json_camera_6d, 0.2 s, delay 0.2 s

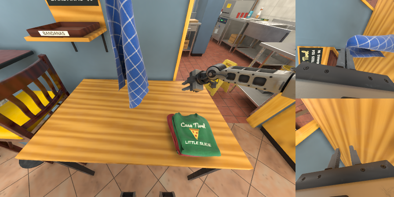R 231 -76 624, -33 20 92, -8 97 -24, 28. L -99 -289 245, 7 -22 97, 5 97 22, 2. Base. Head 0 45. Camera 526, 0 -71 -71
{"right": {"position": [0.231, -0.076, 0.624], "rotation": [0.940, 0.156, 0.302, -0.085, 0.968, -0.237], "gripper": 0.028}, "left": {"position": [-0.099, -0.289, 0.245], "rotation": [0.997, -0.033, -0.075, 0.049, 0.974, 0.220], "gripper": 0.002}, "base": [0.000, 0.000, 0.000], "head": [-0.001, 0.786]}

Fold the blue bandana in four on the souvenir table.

{"right": {"position": [0.231, -0.076, 0.623], "rotation": [0.940, 0.156, 0.302, -0.085, 0.968, -0.237], "gripper": 0.028}, "left": {"position": [-0.099, -0.289, 0.245], "rotation": [0.997, -0.032, -0.075, 0.048, 0.974, 0.221], "gripper": 0.004}, "base": [0.000, 0.000, 0.000], "head": [-0.001, 0.786]}
